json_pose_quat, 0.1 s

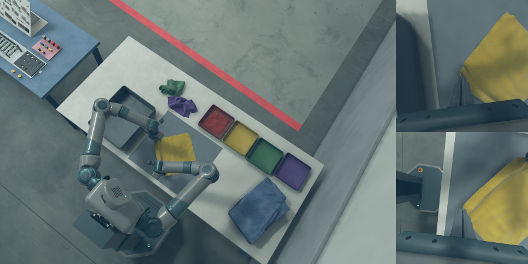R 385 -19 849, 3 4 -100, 100 -1 3, 2. L 554 167 849, -4 -4 -100, 11 -99 4, 2. Base. Camera 105 -406 2976, 30 16 -94, 58 -81 5
{"right": {"position": [0.385, -0.019, 0.849], "rotation": [0.001, -0.710, -0.703, -0.024], "gripper": 0.002}, "left": {"position": [0.554, 0.167, 0.849], "rotation": [0.019, 0.998, 0.054, -0.019], "gripper": 0.002}, "base": [0.000, 0.000, 0.000]}

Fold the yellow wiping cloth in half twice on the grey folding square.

{"right": {"position": [0.393, -0.028, 0.871], "rotation": [0.013, -0.744, -0.668, -0.031], "gripper": 0.003}, "left": {"position": [0.563, 0.159, 0.871], "rotation": [0.019, 0.994, 0.103, -0.034], "gripper": 0.005}}
